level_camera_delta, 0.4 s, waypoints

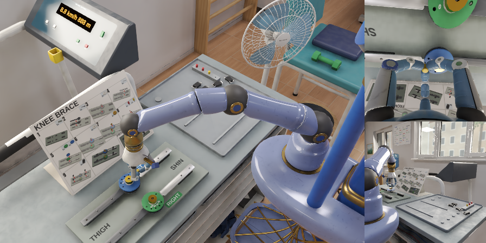R -149 1060 764, 0 100 0, -92 0 -38, 7, tips 0 -12 132, 10 5 132, -10 6 132. Base. Camera 1138, 1 72 69, 100 -1 0

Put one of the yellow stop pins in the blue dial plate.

R496506494500500501493t500504497i494497496m506496496 B500500500
